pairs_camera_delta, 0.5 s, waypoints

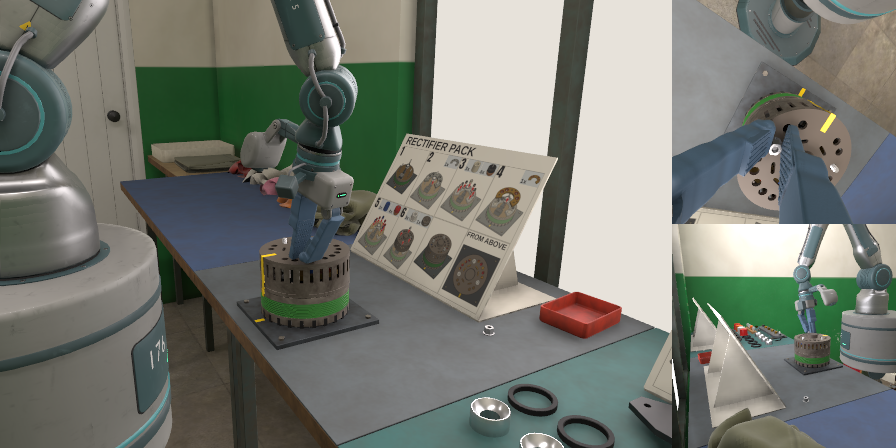R -54 43 831, -18 88 44, -66 -44 61, 12. Camera 399, 0 -96 -27

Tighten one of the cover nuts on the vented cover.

position x=-1 y=-1 z=+4 rotation rx=+0.0 ry=+17.7 rz=+5.0 grip=-3
